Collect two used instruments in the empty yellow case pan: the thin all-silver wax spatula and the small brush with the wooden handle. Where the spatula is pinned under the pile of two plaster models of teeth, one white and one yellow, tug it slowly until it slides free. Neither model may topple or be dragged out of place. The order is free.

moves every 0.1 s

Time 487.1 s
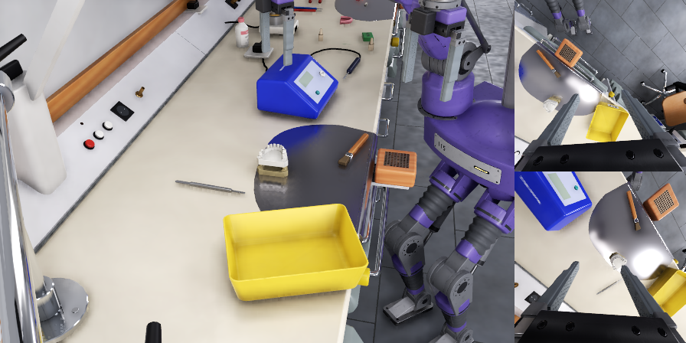C533 R511612526500600500550500413080e588587577 L574601459500600500550500413080e652571514

hold
L499502503
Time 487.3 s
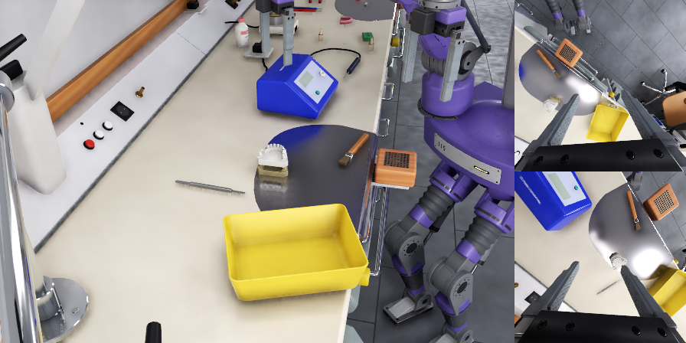C533 R511612526500600500550500413080e588587577 L574601459500600500550500413080e652571514

L498507507500499500493
L497514514499497501500
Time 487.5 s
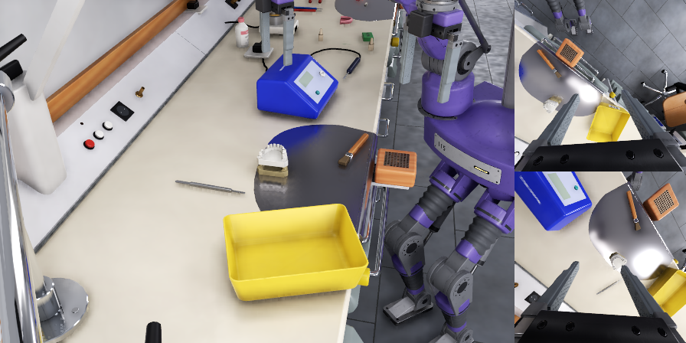C533 R511612526500600500550500413080e588587577 L573604462500600500551500414080e653570515

L494520522499495502487
L492525528499493502500
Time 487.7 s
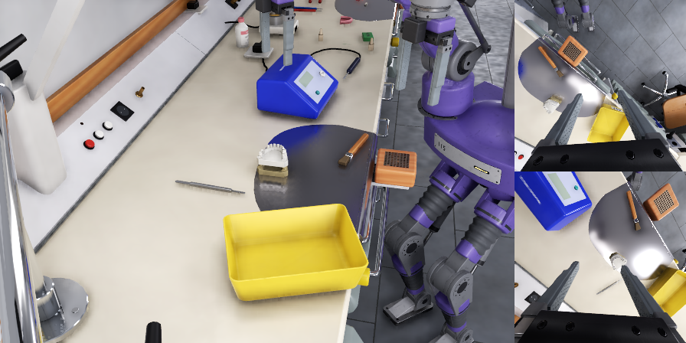C533 R511612526500600500550500413080e588587577 L572607465499600499554500416067e657568518

L492530530499493501494
L492532532499493501500
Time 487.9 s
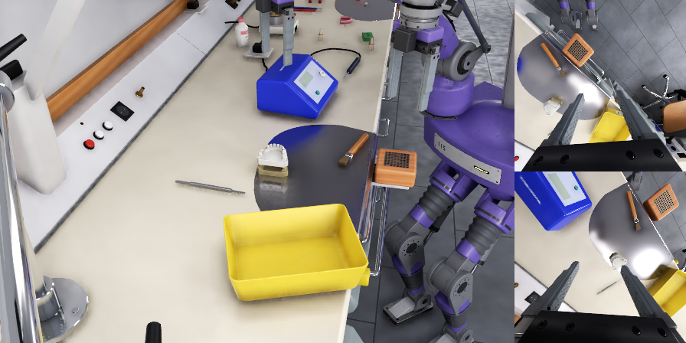C533 R511612526500600500550500413080e588587577 L569616474498600497559499419061e661567521

L492533533499493502494
L492533534499493502500
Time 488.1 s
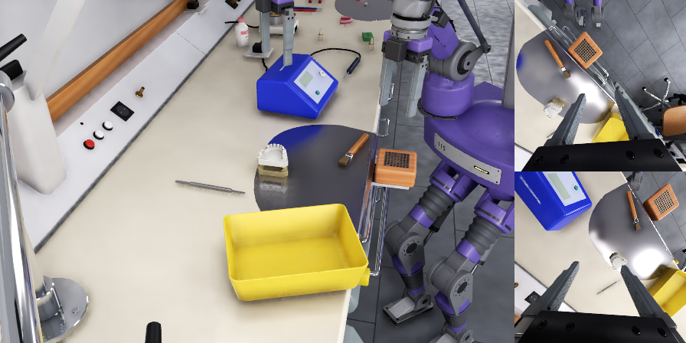C533 R511612526500600500550500413080e588587577 L568621479497600496563499422055e664566523

L493533533499492502494
L493533532499492502500
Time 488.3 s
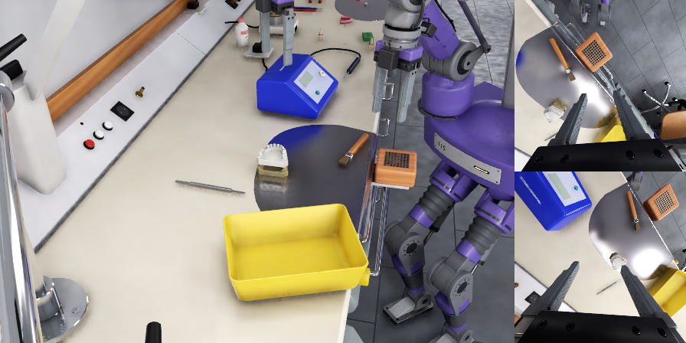C533 R511612526500600500550500413080e588587577 L566629487495600495567499426049e667565525

L493532532499493502494
L492530532499493502500
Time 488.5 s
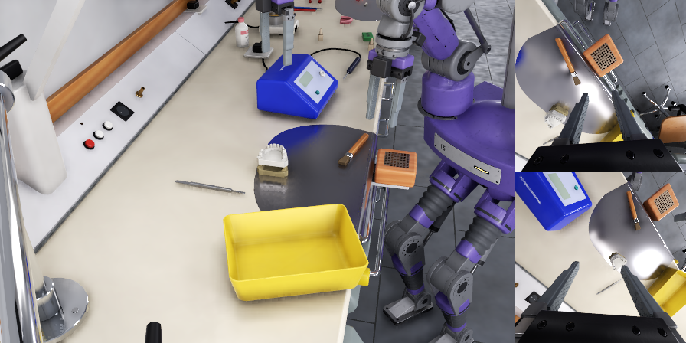C533 R511612526500600500550500413080e588587577 L564638496494600493572499431043e668565525

L491529532499493502500
L491530532499493501500
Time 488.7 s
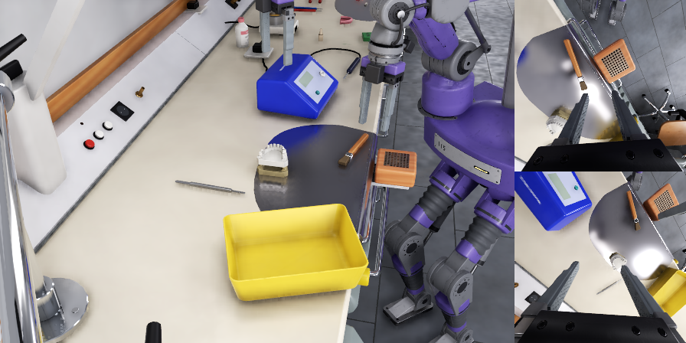C533 R511612526500600500550500413080e588587577 L563643501493599492575500434043e668565525

L491530532499492501500
L491529530499493501500
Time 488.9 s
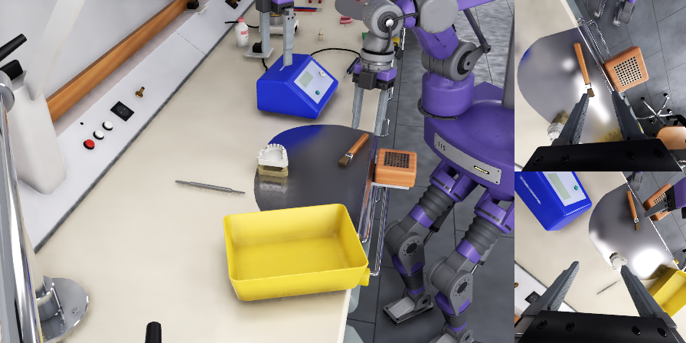C533 R511612526500600500550500413080e588587577 L560649508493599490579499439043e666565525

L492527528499494501500
L494521523499495501500
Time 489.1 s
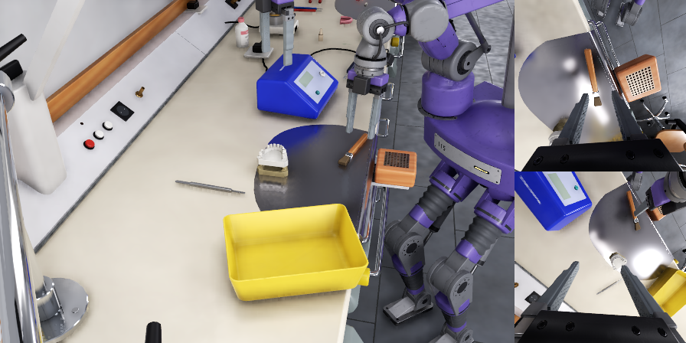C533 R511612526500600500550500413080e588587577 L558657515493599488582499443043e663566525

L497514516500497501500
L499507508
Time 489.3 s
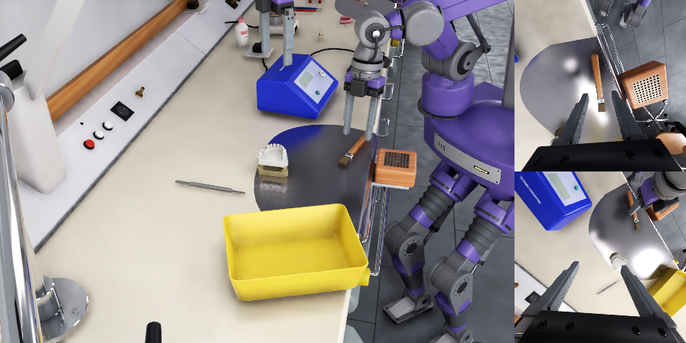C533 R511612526500600500550500413080e588587577 L558659518492599488583500445043e661566525

L500503502500499500500
hold
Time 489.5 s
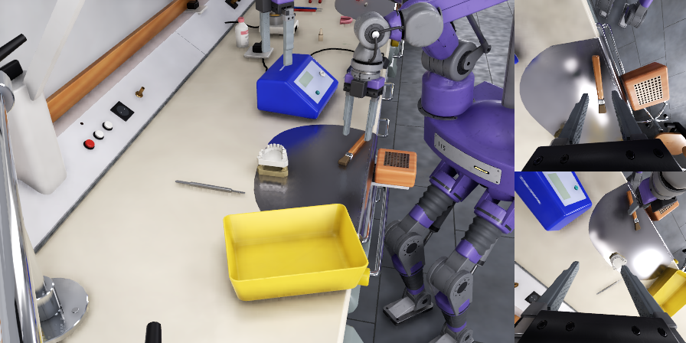C533 R511612526500600500550500413080e588587577 L558660519492599488584500446043e661566525

L500500500
L500499500500500500496
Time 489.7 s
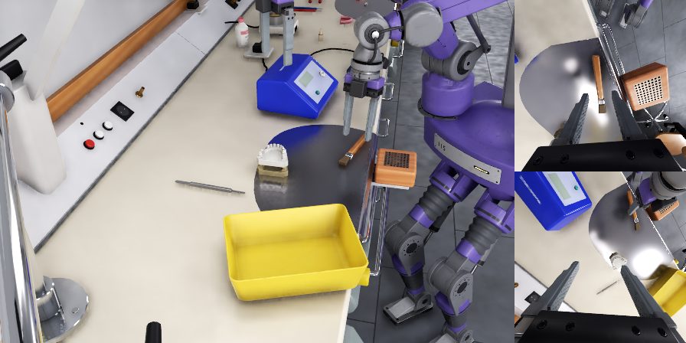C533 R511612526500600500550500413080e588587577 L558660519492599488584500446043e661566525

L499503501
L499508502500499500492
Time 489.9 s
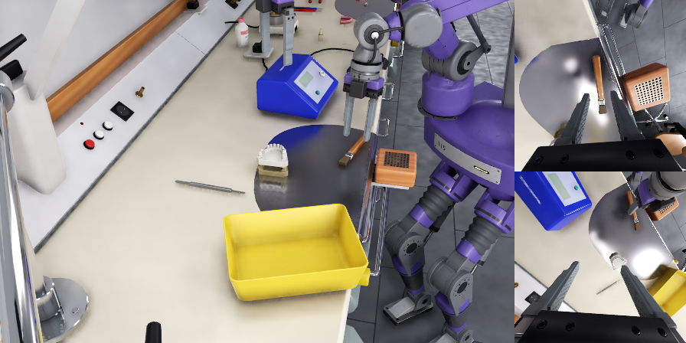C533 R511612526500600500550500413080e588587577 L557660519492599488584500446039e661566525

L498513502
L498517503500499500500
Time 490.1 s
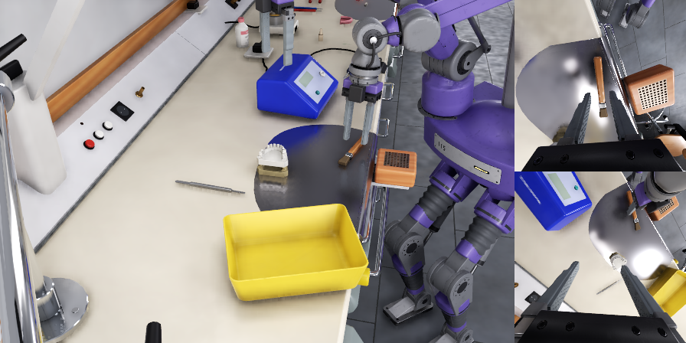C533 R511612526500600500550500413080e588587577 L557664519493599488584500446034e659567525

L499516503
L500511501
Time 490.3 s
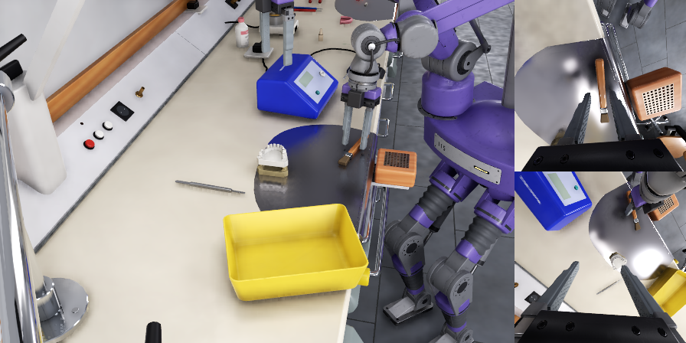C533 R511612526500600500550500413080e588587577 L557667520493599488585500447034e658567525

L500505500
L500501500501499500503
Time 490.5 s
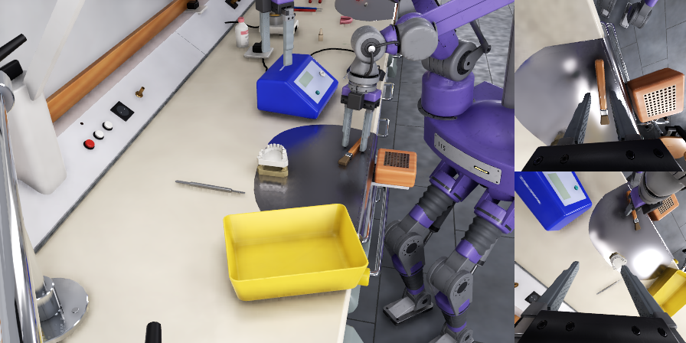C533 R511612526500600500550500413080e588587577 L557668520493599488585500447034e657567525

L500500500501499500466
L500500500500500500500
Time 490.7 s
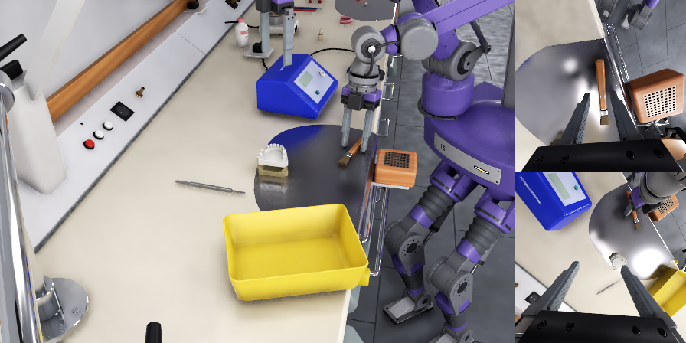C533 R511612526500600500550500413080e588587577 L557668520493599488585500448037e657567525

hold
hold
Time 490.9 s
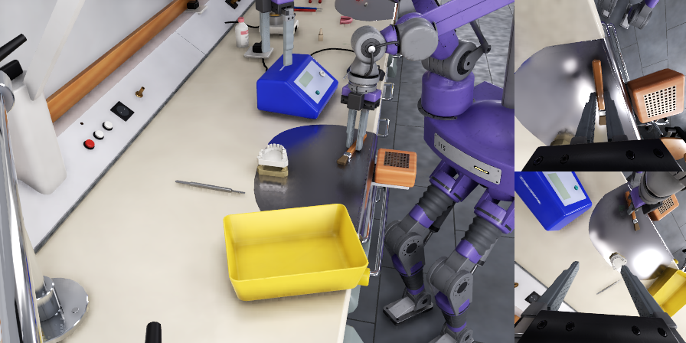C533 R511612526500600500550500413080e588587577 L557668520493599488585500447013e657567525

hold
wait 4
R500501500e504493503 L500499500
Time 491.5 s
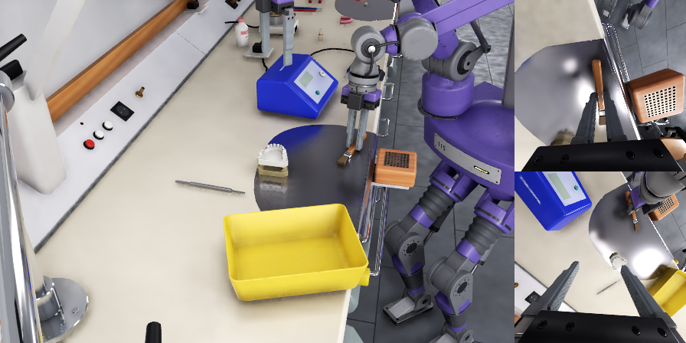C533 R511612526500600500550500413080e588587577 L557668520493599488585500447013e657567525

Re509484506 L500495500e499494500
Re513473509 L500490500e499488500
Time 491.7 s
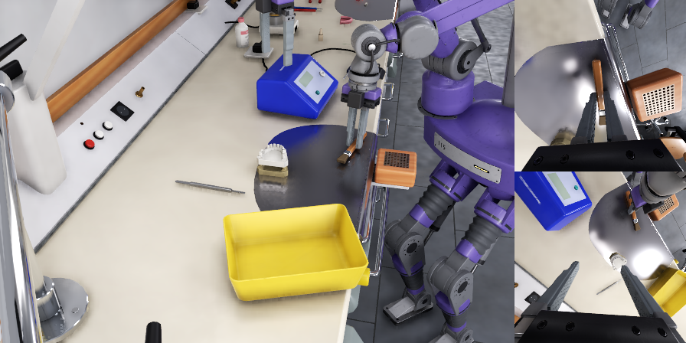C533 R511612526500600500550500413080e589584578 L557666520493599488585500447013e657566525

R500501500e514468509 L499487499e498484500
Re512468509 L499485499e498483499
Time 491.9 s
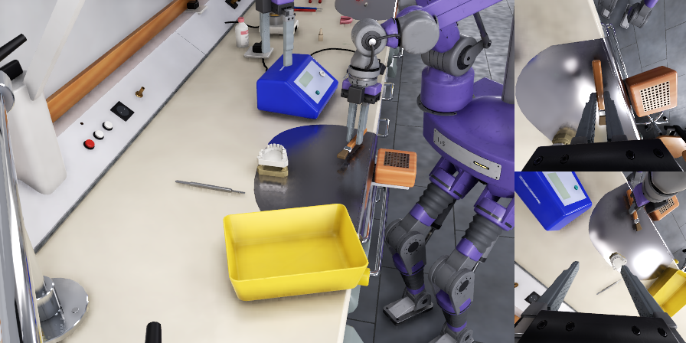C533 R511612526500600500550500413080e592577580 L557664520493599488585500447013e657563525

Re511467507 L499482500e498480499
Re509466507 L499481500e498477499
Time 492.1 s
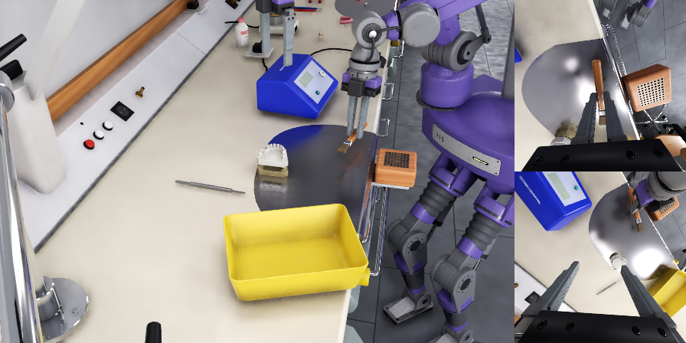C533 R511612526500600500550500413080e595570582 L556659520492599488585500447013e656559525

R500501500e508466505 L499481500e497476499
Re506467504 L499481500500500500500e497476499
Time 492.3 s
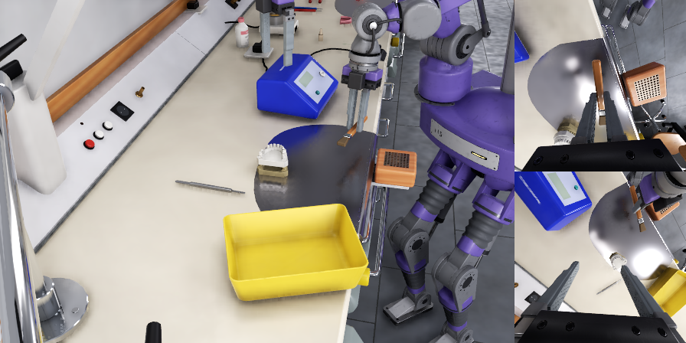C533 R511612526500600500550500413080e597562583 L556654520492599488585500447013e656553525

Re504470503 L500482500e497477499
R500500500e502474502 L500484500e497479499
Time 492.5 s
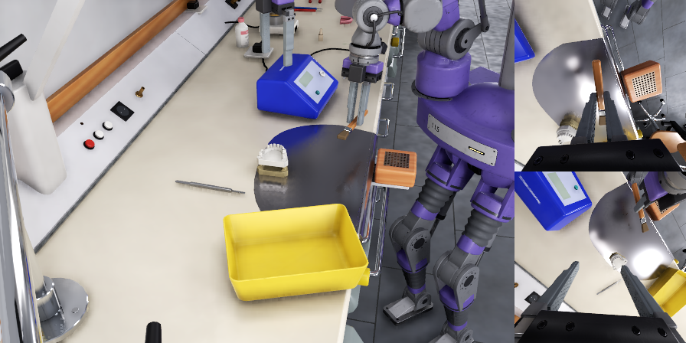C533 R511612526500600500550500413080e598556584 L556651520492599488585500447013e655548524

R500499500e501478501 L500487500e497483499
Re500484500 L501490501e498487499
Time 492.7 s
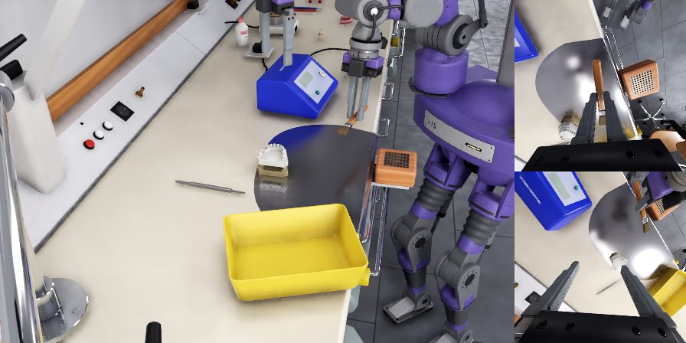C533 R511612526500600500550500413080e598551584 L556647519492599488585500447013e654544524

R500499500 L502494501e499491499
L503497501
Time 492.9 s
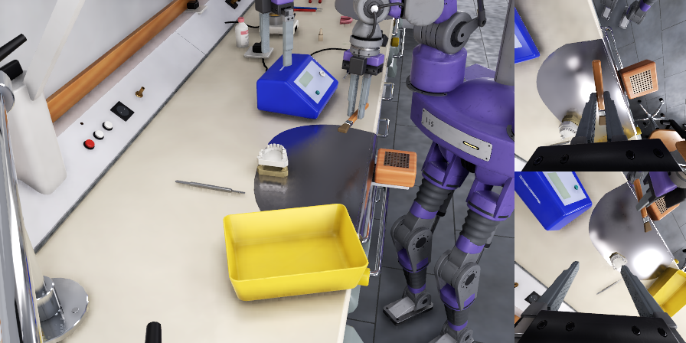C533 R511612526500600500550500413080e598548584 L556646520492599488585500447013e654542524

hold
hold
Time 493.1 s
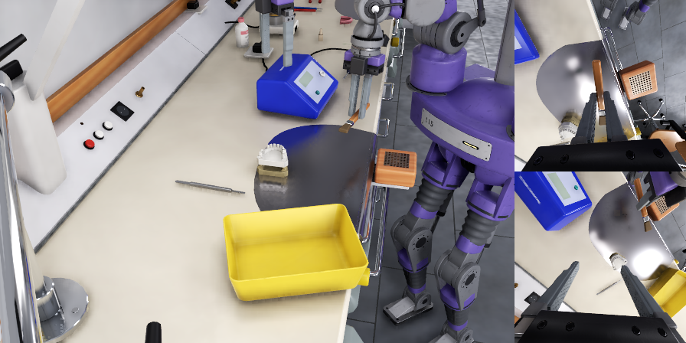C533 R511612526500600500550500413080e598547584 L557647520493599488585500447013e654542524

L500498500
hold
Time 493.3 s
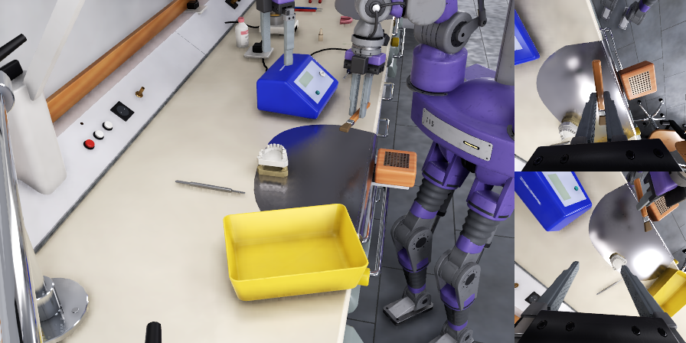C533 R512612526500600500550500413080e598548584 L557646520492599488585500447013e654542524

hold
L496500495500502500500
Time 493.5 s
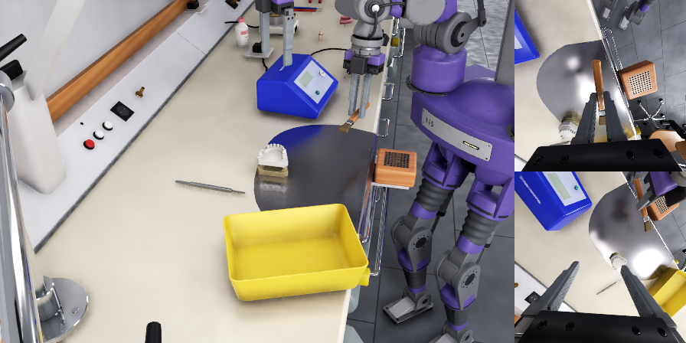C533 R511612526500600500550500413080e598548584 L557646520492599488585500447013e654542524

L493500488500505500500
L489499477500509500500
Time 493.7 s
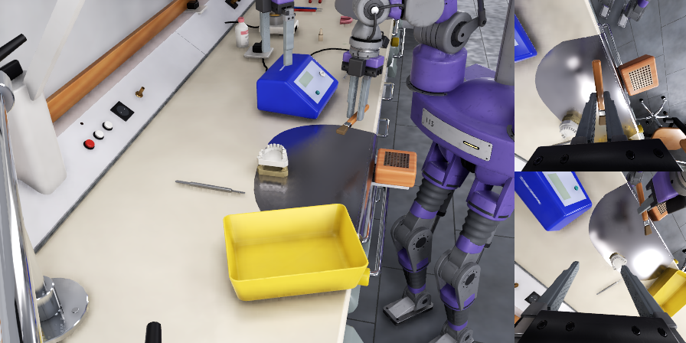C533 R511612526500600500550500413080e598548584 L555647516492599489582500443013e653542524

L484499467500512500500
L480500460500514500500
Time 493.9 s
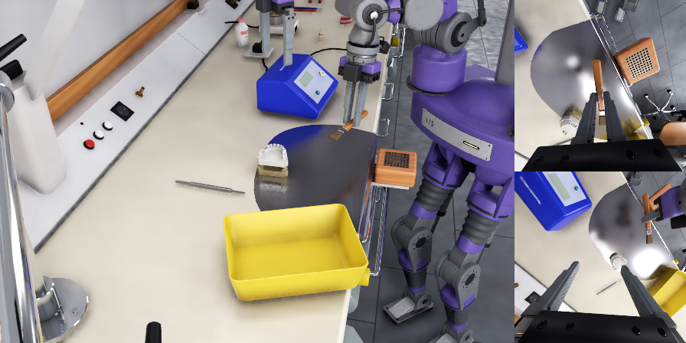C533 R511612526500600500550500413080e598548584 L551646508491599490576500435013e651543523

L478501458499516500500
L477501458499517500500
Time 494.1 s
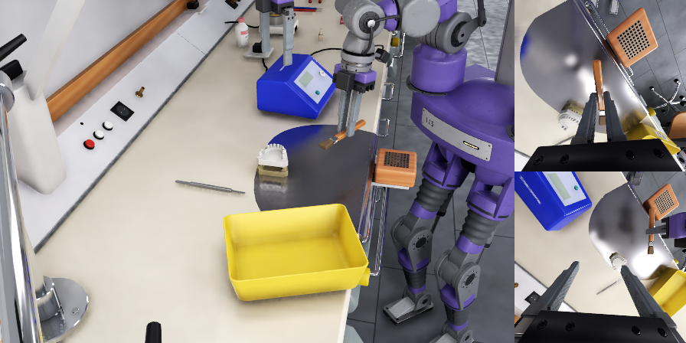C533 R511612526500600500550500413080e598548584 L546647499490599491567500426013e647544521

R500500500 L478500458500517501500
L478499456500517501500
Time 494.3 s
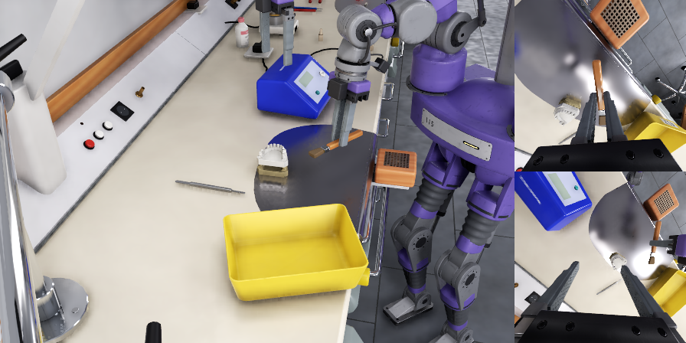C533 R511612526500600500550500413080e598548584 L543647492489599492559500420013e642546518

L478498454499517500500
L477499453499516500500
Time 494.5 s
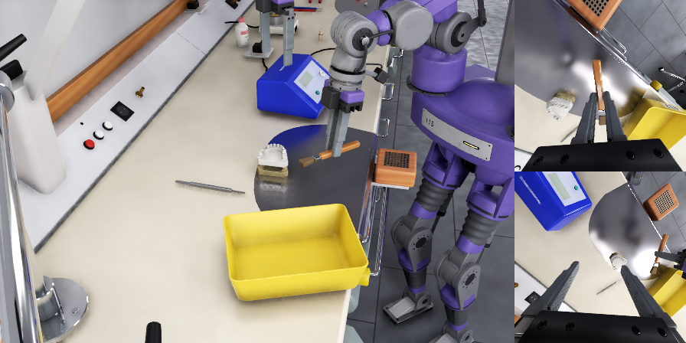C533 R511612526500600500550500413080e598548584 L537646479488599494546500411013e637548514

L477500453500516500500
L478499454500517501500
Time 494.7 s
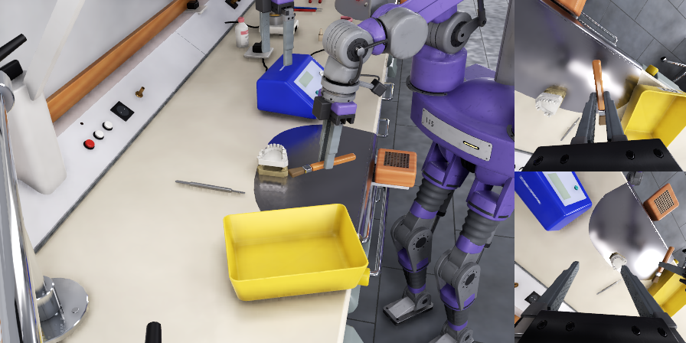C533 R511612526500600500550500413080e598548584 L533647471488599495537500407013e632552510

L479498454499517501500
L479499453499517500500
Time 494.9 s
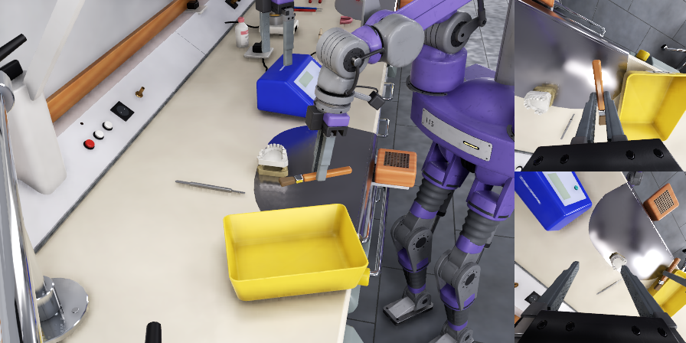C533 R511612526500600500550500413080e598548584 L528646458487599497521500402013e627556505

L479500451500517500500
L478499451500516501500
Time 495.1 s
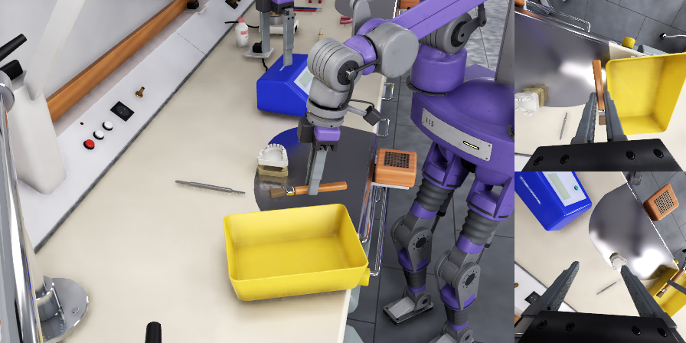C533 R511612526500600500550500413080e598548584 L524646450487599499512500401013e621562499

L478500453499516501500
L481505460499514501500
